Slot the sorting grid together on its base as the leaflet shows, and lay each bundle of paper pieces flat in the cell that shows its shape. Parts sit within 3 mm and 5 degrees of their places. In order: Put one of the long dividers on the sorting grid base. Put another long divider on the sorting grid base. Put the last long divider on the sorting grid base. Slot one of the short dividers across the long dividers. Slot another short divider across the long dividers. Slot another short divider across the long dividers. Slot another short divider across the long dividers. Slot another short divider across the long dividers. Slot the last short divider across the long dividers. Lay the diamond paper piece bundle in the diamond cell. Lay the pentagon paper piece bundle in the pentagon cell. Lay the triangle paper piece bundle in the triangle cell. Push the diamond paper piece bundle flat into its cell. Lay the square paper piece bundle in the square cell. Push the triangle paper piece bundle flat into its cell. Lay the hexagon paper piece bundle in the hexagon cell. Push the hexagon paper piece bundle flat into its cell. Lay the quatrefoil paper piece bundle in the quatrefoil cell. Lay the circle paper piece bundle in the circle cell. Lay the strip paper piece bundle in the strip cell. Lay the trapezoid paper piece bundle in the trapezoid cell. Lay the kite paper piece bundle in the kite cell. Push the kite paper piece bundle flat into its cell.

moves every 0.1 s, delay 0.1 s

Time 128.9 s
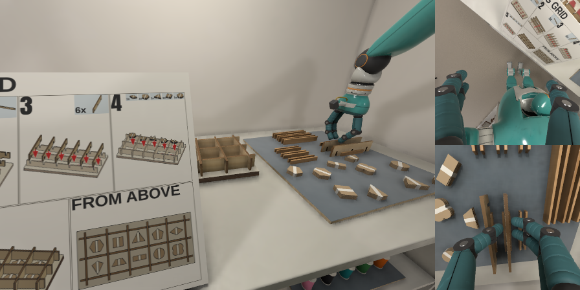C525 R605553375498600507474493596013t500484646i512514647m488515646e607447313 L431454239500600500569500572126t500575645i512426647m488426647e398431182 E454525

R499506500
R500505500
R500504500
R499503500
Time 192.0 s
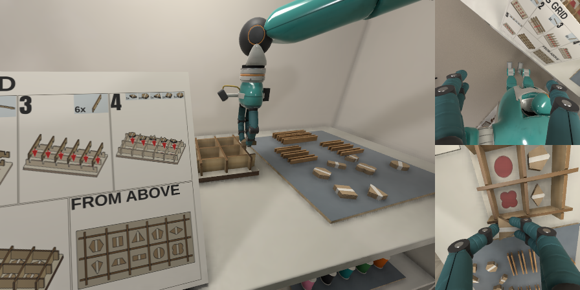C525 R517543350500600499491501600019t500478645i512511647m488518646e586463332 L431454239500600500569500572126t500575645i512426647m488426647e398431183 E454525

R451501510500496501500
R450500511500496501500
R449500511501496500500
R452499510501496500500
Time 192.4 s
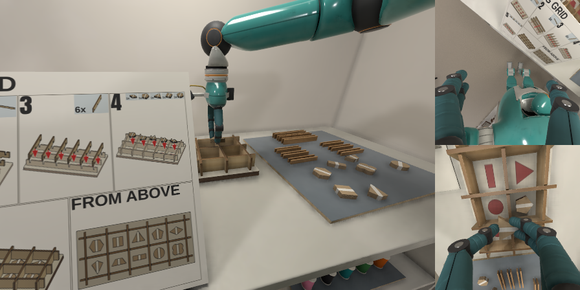C525 R495543355500600499484501599019t500478645i512511647m488518646e567473338 L431454239500600500569500572126t500575645i512426647m488426647e398431183 E454525

R457500510501496500500t500503500m500497499
R468504508500497500500
R478508505500498501500
R489511503501499501500
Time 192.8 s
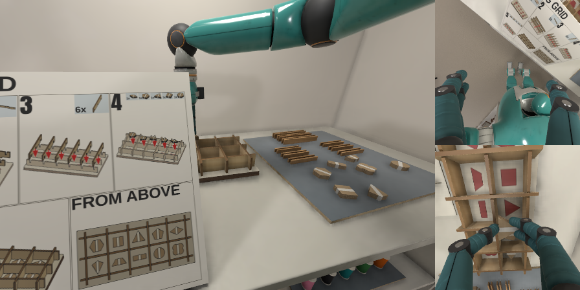C525 R476544359500600499479501598019t500478646i512510647m488518646e547479339 L431454239500600500569500572126t500575645i512426647m488426647e398431183 E454525

R496511501
R499507500
R500503500500500500500
hold
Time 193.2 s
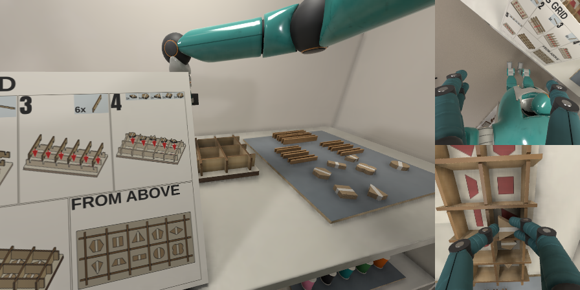C525 R474548360500600500478500598019t500478646i512510647m488518646e545481338 L431454239500600500569500572126t500575645i512426647m488426647e398431183 E454525

hold
R500501500500499500500
R499502501500498500500
R499502502500498500500
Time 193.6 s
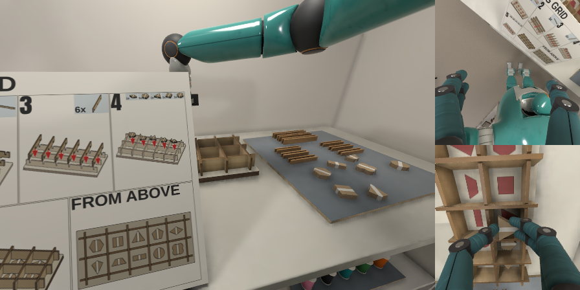C525 R474548360500600500477500597019t500478646i512510647m488518646e545481338 L431454239500600500569500572126t500575645i512426647m488426647e398431183 E454525

R499502501500498500500e498497500
hold
hold
R500500500
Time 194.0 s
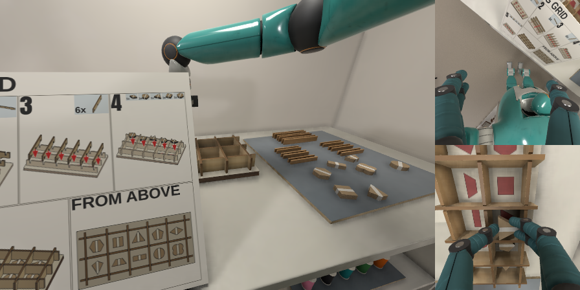C525 R474549360500600500475500597019t500478646i512510647m488518646e544481338 L431454239500600500569500572126t500575645i512426647m488426647e398431182 E454525

hold
Rt500503499i500498499
Rt500501500i500499500m500499500
Rt500499500i500501500m500501500
Rt500498500i500502500m500502500
Rt500496500i500504500m500504500
Rt500495500i500505500m500505500
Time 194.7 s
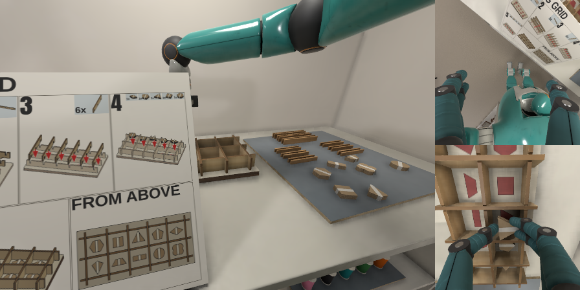C525 R474549360500600500475500597022t500476646i512512647m488519646e544481338 L431454239500600500569500572126t500575645i512426647m488426647e398431182 E454525

Rt500495499i500514499m500507500
Rt500499499i500512499m500504500
hold
Rt500502500i500503500
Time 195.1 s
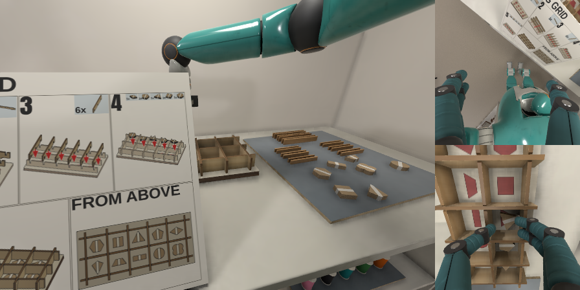C525 R474549360500600500475500597035t500472646i512522647m488525646e544481338 L431454239500600500569500572126t500575645i512426647m488426647e398431182 E454525

hold
hold
hold
R501493501
R504486502t500495500i500504500m500504500
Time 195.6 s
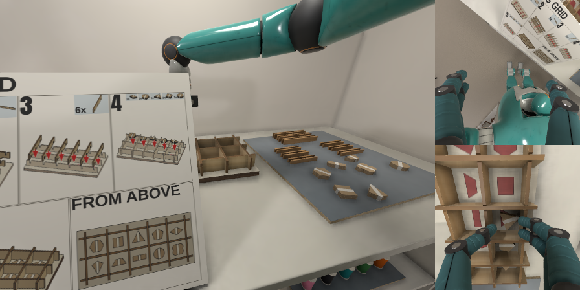C525 R474549360500600500475500597035t500474645i512525646m488525646e544481338 L431454239500600500569500572126t500575645i512426647m488426647e398431182 E454525

R515488508i500505500m500505500
R527494514500501500500t500496500i500504500m500504500
R537497520t500492500i500508500m500508500
R542498523500502500500t500496500i500504500m500504500
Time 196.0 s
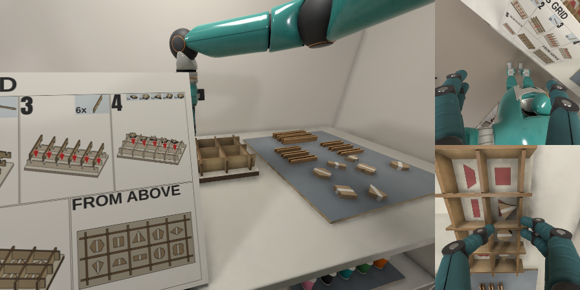C525 R480544364500600500475500597043t500469646i512529647m488529646e550478339 L431454239500600500569500572126t500575645i512426647m488426647e398431182 E454525

R544499524t500489500i500511500m500511500
R543501523500502499500t500497500i500504500m500504500
R537505519t500490500i500511500m500511500
R527509514500501500500t500492500
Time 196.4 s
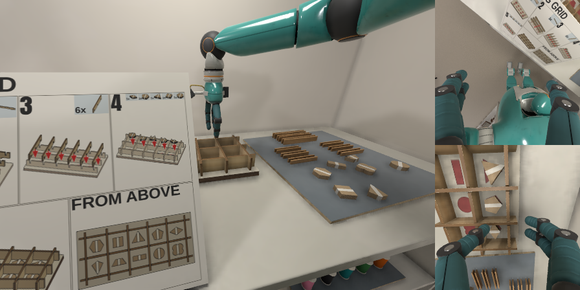C525 R498544374500600500478500598060t500461646i512538647m488538646e563476338 L431454239500600500569500572126t500575645i512426647m488426647e398431182 E454525

R515515508i500507500e507501499
R505519503
R500518501
R500514500
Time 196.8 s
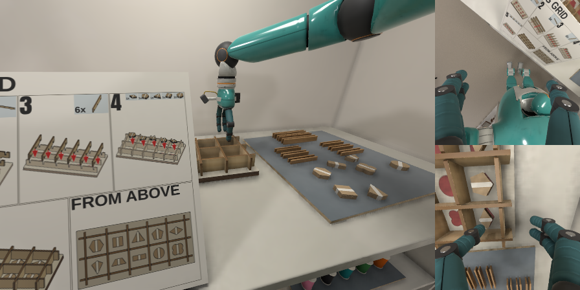C525 R506551378500600500479500598075t500453646i512545647m488545646e567477338 L431454239500600500569500572126t500575645i512426647m488426647e398431183 E454525

R500508500
hold
hold
hold
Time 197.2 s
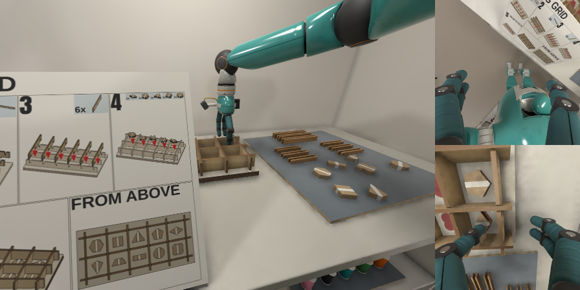C525 R506554378500600500479500598075t500453646i512545647m488545646e566478338 L431454239500600500569500572126t500575645i512426647m488426647e398431182 E454525

R499503499
R498506499
R498506499
R499504500
hold
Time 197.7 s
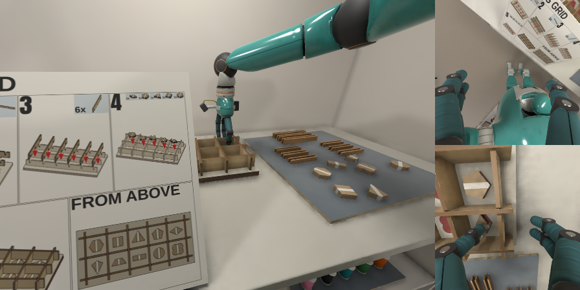C525 R505556377500600500479500598075t500453646i512545647m488545646e566479338 L431454239500600500569500572126t500575645i512426647m488426647e398431183 E454525

R499501501
R499501502
R498501502
Rt500501500
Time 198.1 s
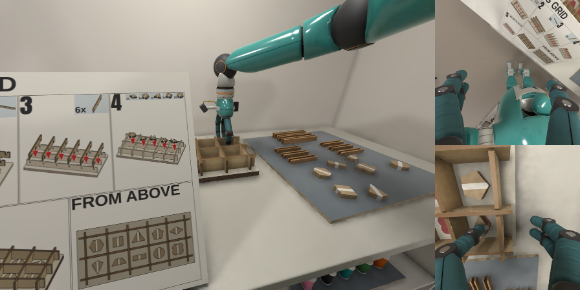C525 R505556378500600500479500598076t500452646i512545647m488545646e565480338 L431454239500600500569500572126t500575645i512426647m488426647e398431183 E454525

hold
hold
R500499500t500502500
R500497500t500498500i500505500m500505500
R500497502t500495500i500506500m500506500
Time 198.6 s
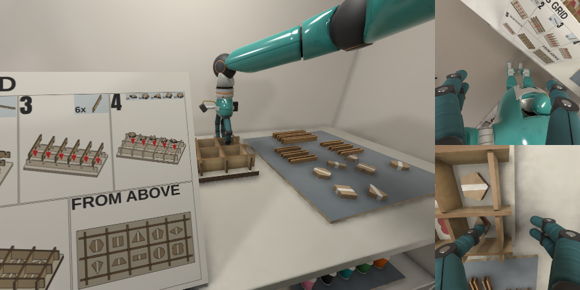C525 R505556378500600500479500598076t500453645i512546647m488546646e565480338 L431454239500600500569500572126t500575645i512426647m488426647e398431183 E454525

R500497504t500496500i500504500m500504500
R499498505t500491500i500508500m500508500
R499499506t500497500i500503500m500503500
R499501506t500490500i500510500m500510500
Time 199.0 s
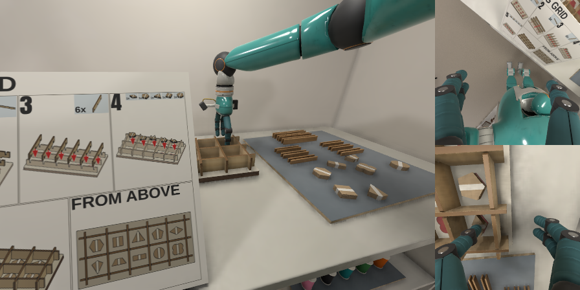C525 R504555380500600500479500598091t500446646i512553647m488553647e564479338 L431454239500600500569500572126t500575645i512426647m488426647e398431183 E454525

R499501507t500498500i500502500m500502500
R499500507t500490500i500509500m500509500
R499500507t500497500i500502500m500502500
R499500506t500490500i500510500m500510500
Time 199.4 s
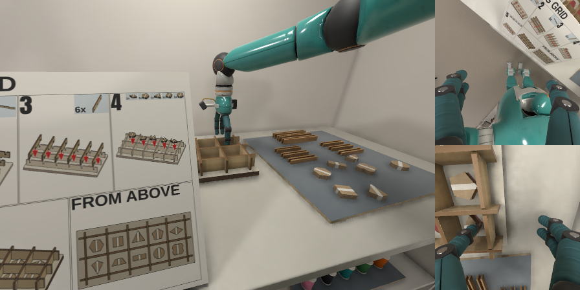C525 R504555383500600500479500598105t500438646i512560647m488560647e562480338 L431454239500600500569500572126t500575645i512426647m488426647e398431183 E454525

R500500506t500490500i500510500m500510500
Ri500510500m500509500
Ri500507499m500507499
Rt500497500m500504500
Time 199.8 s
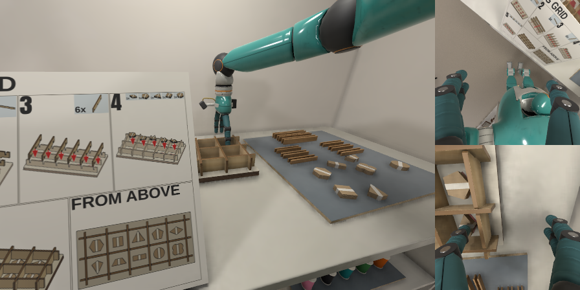C525 R504555385500600500479500598126t500427646i512572647m488571647e560481338 L431454239500600500569500572126t500575645i512426647m488426647e398431183 E454525

hold
hold
R500502499
R500503499
R499503499
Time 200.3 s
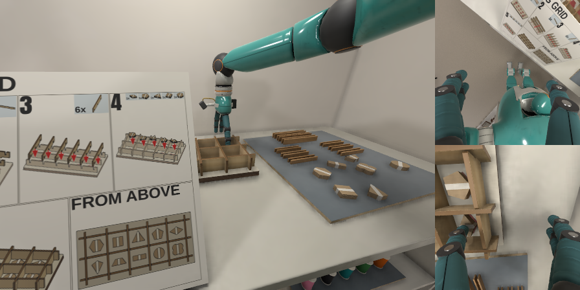C525 R504555385500600500479500598126t500425646i512574646m488574647e561481338 L431454239500600500569500572126t500575645i512426647m488426647e398431183 E454525

R499502500
R499502501
R499501502
R498500503
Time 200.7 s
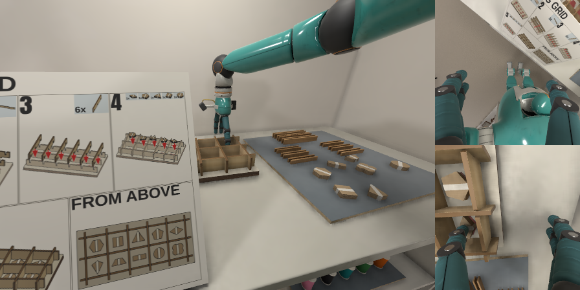C525 R504556385500600500479500598126t500425646i512574646m488574647e560481338 L431454239500600500569500572126t500575645i512426647m488426647e398431183 E454525

R498500503
hold
hold
Rt500501500
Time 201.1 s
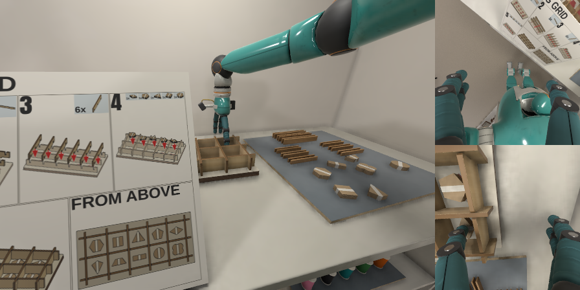C525 R503556385500600500479500598126t500425646i512574646m488574647e559482338 L431454239500600500569500572126t500575645i512426647m488426647e398431183 E454525

hold
R500499500
R500493500
R501487500
R501481499
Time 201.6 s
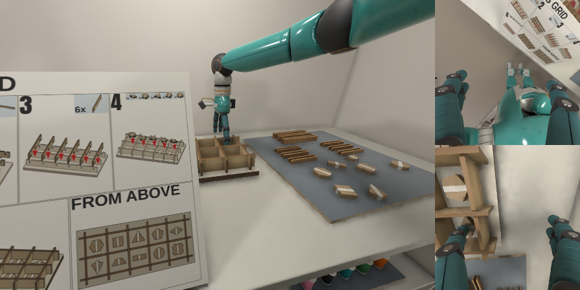C525 R503554385500600500479500598126t500425646i512574646m488574647e559481338 L431454239500600500569500572126t500575645i512426647m488426647e398431183 E454525

R500478499i500499500m500499500
R501477498
R505479495499498500500t500504500i500496500m500496500
R515487486499493500500t500503501i500497501m500498501e522485497
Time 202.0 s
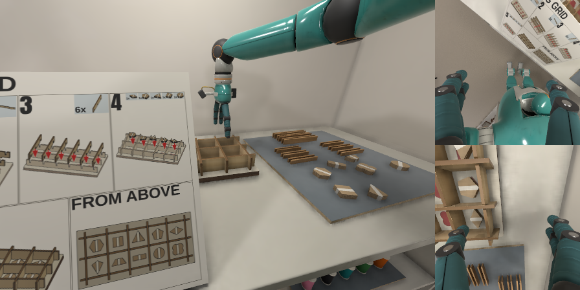C525 R504545385500600500478500598126t500426646i512573646m488573647e561477339 L431454239500600500569500572126t500575645i512426647m488426647e398431183 E454525

R525495476500488500500t500503501i500497501m500498501
R532499468500484500500t500504500i500495500m500496500
R535500464499482500500t500507499i500491500m500492499
R535500464499482500500t500509499i500490499m500491499
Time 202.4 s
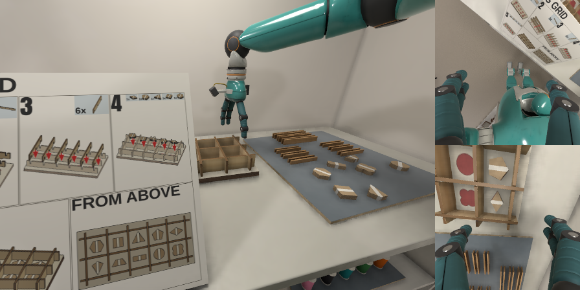C525 R515543374500600500460500592119t500431646i512567647m488568648e575471336 L431454239500600500569500572126t500575645i512426647m488426647e398432182 E454525

R535501465500482500500t500509499i500494499m500490499
R536501465499481500500t500507500i500496500m500490500
R538501464499481500500t500506500i500492500
R538501464499481500500t500506500i500495500m500495500
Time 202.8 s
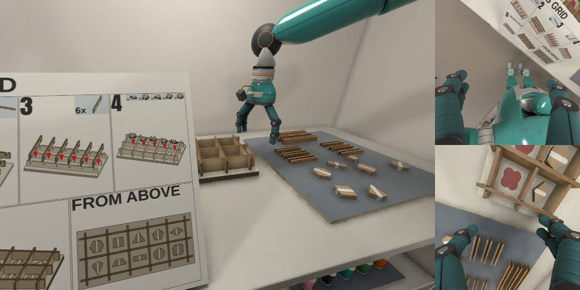C525 R531543358500600500436500577099t500442646i512558647m488556647e592460328 L431454239500600500569500572126t500575645i512426647m488426647e398432182 E454525

R539501465499482500500t500507500i500492500m500492500
R538502466499482500500t500507500i500489500m500489500
R537502466500482500500t500507500i500488500m500489500
R537502465500482500500t500507500i500488500m500490500
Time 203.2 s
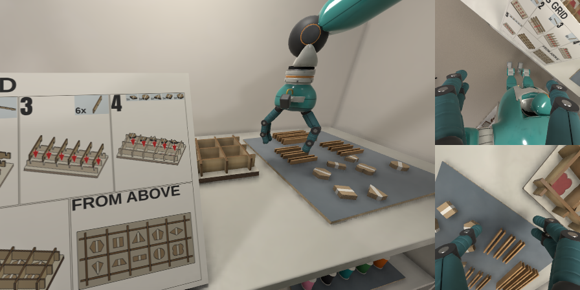C525 R547544343500600500417500556080t500450646i512547647m488546647e602445317 L431454239500600500569500572126t500575645i512426647m488426647e398432182 E454525

R537501466499482499500t500507500i500493500m500493500e509471471
R536501466499481499500t500507500i500495500m500495500e507474472
R534503467499482500500t500507500i500492500m500492500e504475474
R532507471500484500500t500510500i500495500m500495500e501481481
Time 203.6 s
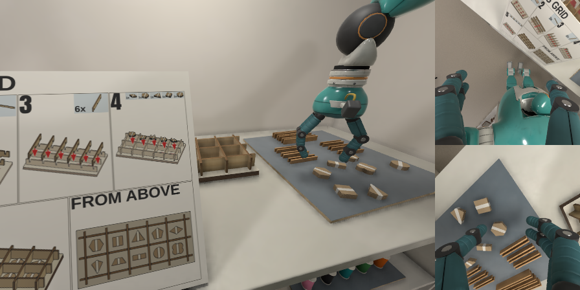C525 R563544328500600500405500531063t500458646i512538647m488538647e605431304 L431454239500600500569500572126t500575645i512426647m488426647e397431183 E454525

R526514475500487500500t500511500i500495500m500495500
R516519485499493500500t500505500i500495500m500495500
R507522494499497500500i500499500m500499500
R502519499t500503499i500497499m500496499
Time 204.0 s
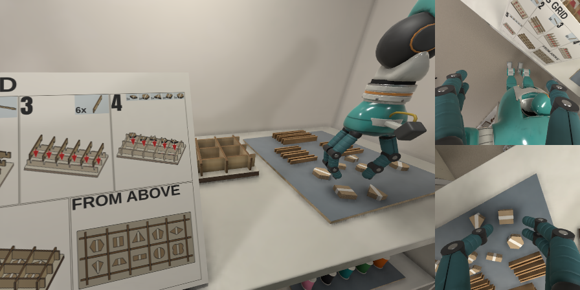C525 R573552319500600500401500515047t500467646i512531647m488531647e605428302 L431454239500600500569500572126t500575645i512426647m488426647e398431183 E454525

R501514500t500503500i500498500m500498500
R500507500t500503500m500497500
R500502500t500503500i500498500m500498500
Rt500499500i500499500m500500499
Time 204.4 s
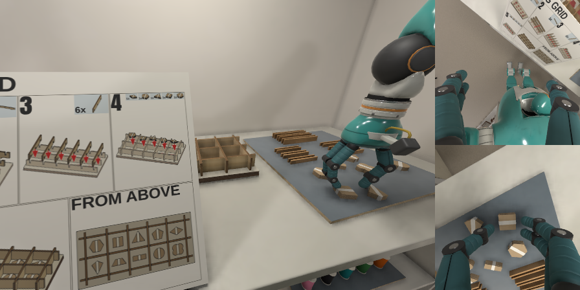C525 R573556319500600500401500515042t500470646i512529647m488529647e605431305 L431454239500600500569500572126t500575645i512426647m488426647e398431182 E454525

Rt500499500m500501500
R500501500m500501500
R500505499
R500509499
R500509500
R501508500
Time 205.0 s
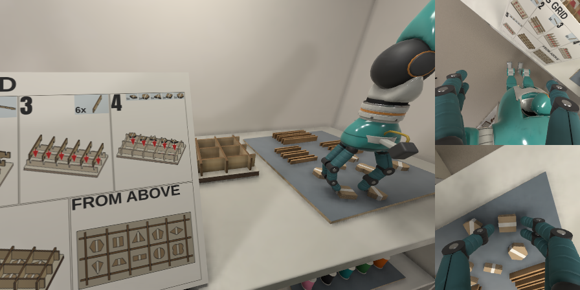C525 R573558319500600500401500515042t500470646i512529646m488529646e605433306 L431454239500600500569500572126t500575645i512426647m488426647e398431182 E454525

R501507500
R500506500
hold
hold
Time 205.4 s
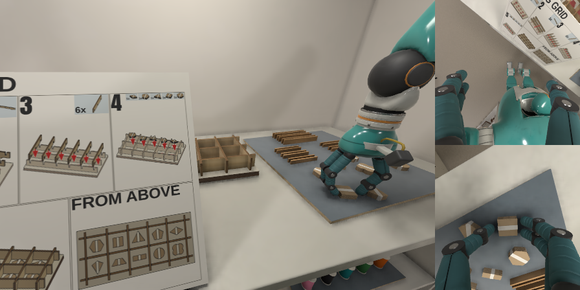C525 R573561319500600500401500515042t500470646i512529646m488529646e605436308 L431454239500600500569500572126t500575645i512426647m488426647e398431182 E454525

R501500500
Rt500505500i500495500m500495500
hold
Rt500505500i500495500
Rt500505500i500495500m500495500
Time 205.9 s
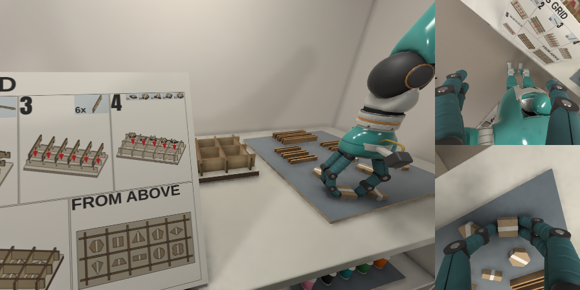C525 R573561319500600500401500515036t500473646i512526646m488526646e605436309 L431454239500600500569500572126t500575645i512426647m488426647e398431182 E454525

Rt500505500i500495500
Rt500505500i500495500m500495500
Rt500502499i500499500m500499500
Rt500503498i500499499m500499499
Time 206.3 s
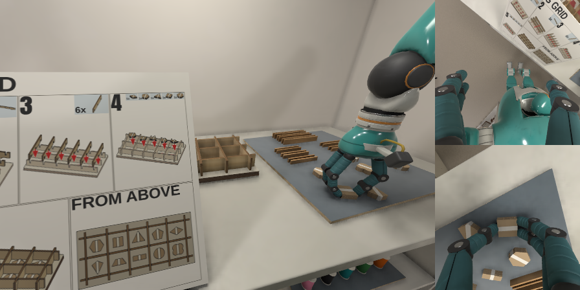C525 R573561319500600500401500515029t500476646i512522647m488523647e605436309 L431454239500600500569500572126t500575645i512426647m488426647e398431182 E454525

hold
Rt500503499i500498499m500498499
Rt500502500
R500497499
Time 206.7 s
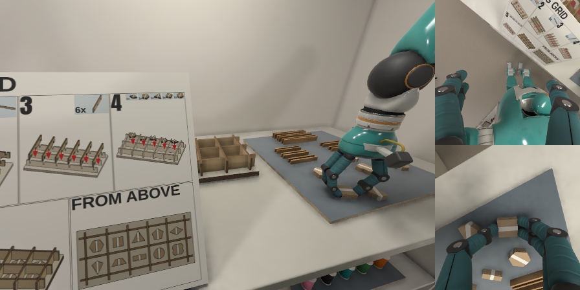C525 R573561319500600500401500515030t500477645i512523646m488524646e605436309 L431454239500600500569500572126t500575645i512426647m488426647e398431182 E454525

R499490499
R500483500
R500477500
R498473501500501500500
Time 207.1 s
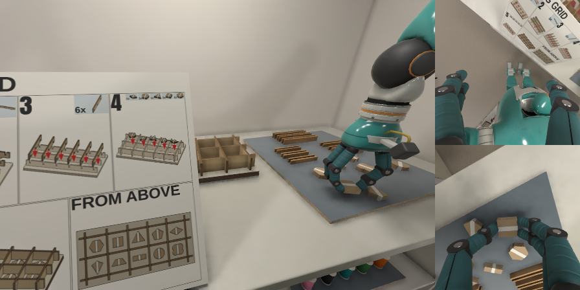C525 R573556319500600500401500515030t500477646i512523646m488523646e605432306 L431454239500600500569500572126t500575645i512426647m488426647e398431182 E454525

R494471504500502500500
R485475511500505500500
R473484519500508500500e504507503
R465492525500511500500
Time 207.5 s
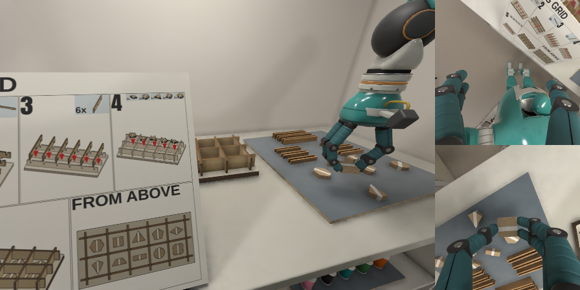C525 R569545322500600500402500521030t500477646i512523646m488523646e605425299 L431454239500600500569500572126t500575645i512426647m488426647e398431183 E454525

R461497529500513500500
R460499530500514500500
R457501530500514500500
R456501529500514500500
